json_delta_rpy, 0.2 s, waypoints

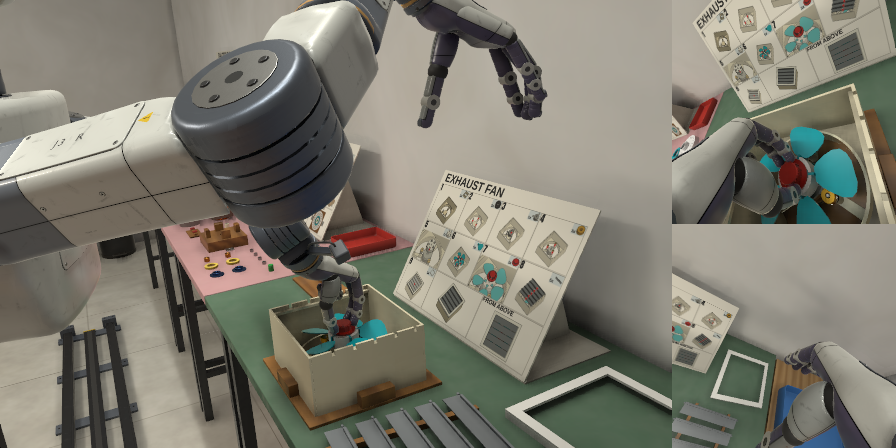R 623 -123 1260, 0 0 -100, 100 0 0, 96, tips 15 -12 123, 21 106 124, 4 106 125, -13 107 122, -28 104 102. L 485 125 898, 0 0 -100, -77 -63 0, 26, tips 15 -25 124, 24 -65 125, 7 -67 125, -10 -40 66, -21 -39 60. Base. Camera 353 -762 1346, 14 95 -29, 98 -17 -8

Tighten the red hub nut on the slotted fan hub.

{"right": {"position": {"x": -0.2, "y": 0.1, "z": -0.2}, "thumb": {"thumb_x": -0.1, "thumb_y": 0.0, "thumb_z": 0.0}}, "left": {"position": {"x": -0.1, "y": -0.1, "z": 0.0}, "rotation": {"roll": -0.5, "pitch": 0.2, "yaw": -6.5}, "grip": 0.11, "thumb": {"thumb_x": 0.0, "thumb_y": -7.0, "thumb_z": -1.0}, "index": {"index_x": -1.0, "index_y": 2.0, "index_z": -1.0}, "middle": {"middle_x": 0.0, "middle_y": 5.0, "middle_z": -1.0}, "ring": {"ring_x": 0.0, "ring_y": -0.2, "ring_z": -0.5}, "little": {"little_x": 0.0, "little_y": -1.0, "little_z": -1.0}}}
